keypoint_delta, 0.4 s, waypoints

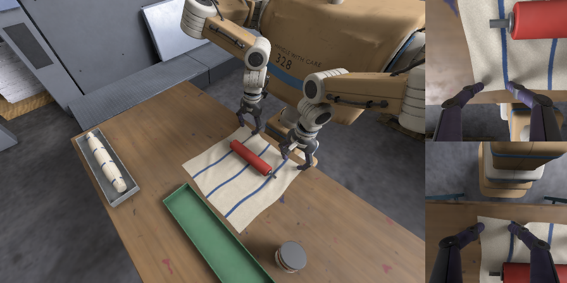R 111 580 543, 0 100 0, 65 0 -76, 42, tips 0 -29 146, 0 29 146. L 245 580 375, 1 100 -1, -66 1 75, 40, tips 0 27 146, 0 -30 146. Base. Camera 596, -4 77 63, 100 6 0

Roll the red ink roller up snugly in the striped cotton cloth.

R503501496508500491492500510t500507500i500494500 L497503505506500493491501510t500491498i500510497 B500500500
